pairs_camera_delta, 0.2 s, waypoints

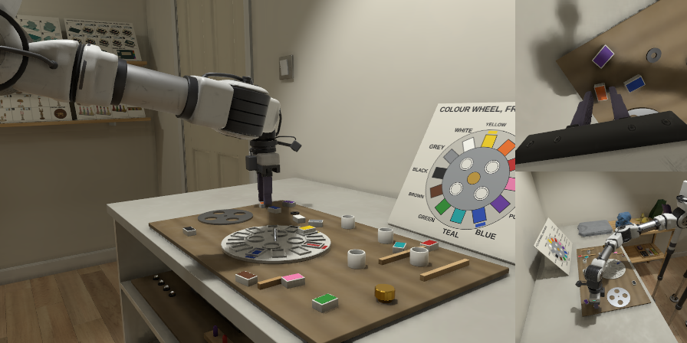R 19 69 1103, 3 99 15, 31 14 -94, 30. Base. Camera 273, -3 -99 -15

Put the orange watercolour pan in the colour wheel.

position x=+0 y=+5 z=+1 | base forward=+0 left=+0 turn_left=+0.0
